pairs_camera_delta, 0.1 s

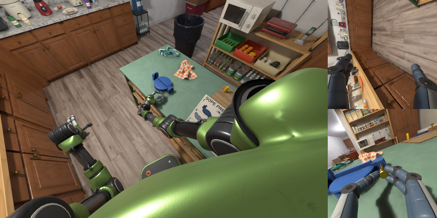R -17 -130 963, 82 -46 35, 54 82 -18, 9, tips 0 -13 144, 12 13 146, -12 13 146. L -544 109 708, -53 -25 81, 37 79 49, 126, tips 0 75 145, 12 -74 147, -12 -74 147. Base. Camera 818, 0 -50 -87

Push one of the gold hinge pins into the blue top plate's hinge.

R: position x=+6 y=-4 z=+2 grip=-9 thumb thumb_x=+0 thumb_y=+23 thumb_z=-12 index index_x=+0 index_y=-24 index_z=-12 middle middle_x=+0 middle_y=-23 middle_z=-11 | L: position x=+0 y=+0 z=+0 index index_x=+0 index_y=+0 index_z=+0 middle middle_x=+0 middle_y=+0 middle_z=+0 | base forward=+0 left=+0 turn_left=+0.0
